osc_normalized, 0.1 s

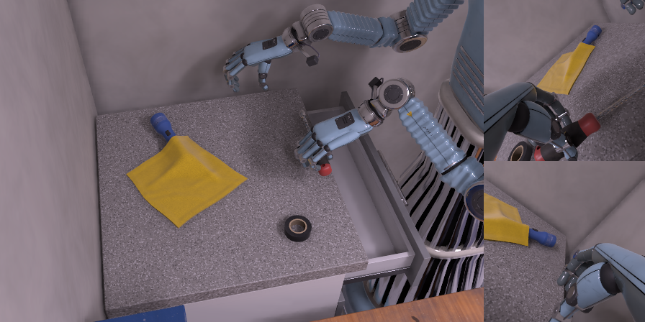R 519 -300 962, 0 0 -100, 98 -20 0, 60, tips 16 51 128, 25 127 127, 6 127 127, -11 128 122, -28 131 106. L 404 -33 939, -8 0 -100, -100 3 8, 26, tips 16 -69 127, 25 -111 128, 6 -112 127, -12 -113 122, -28 -108 106. Camera 773 812 1935, -13 -65 -75, -98 20 0

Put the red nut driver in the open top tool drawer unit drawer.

[0.000, 0.000, 0.000, 0.000, 0.000, 0.000, -0.10, 0.000, 0.000, 0.000, 0.000, 0.000, 0.000, 0.000, 0.000, 0.000, 0.000, 0.000, 0.000, 0.000, 0.000, 0.000, -0.085, 0.113, -0.008, 0.005, 0.025, 0.012, 0.79, 0.000, 0.000, 0.000, 0.000, 0.000, 0.000, 0.000, 0.000, 0.000, 0.000, 0.000, 0.000, 0.000, 0.000, 0.000]
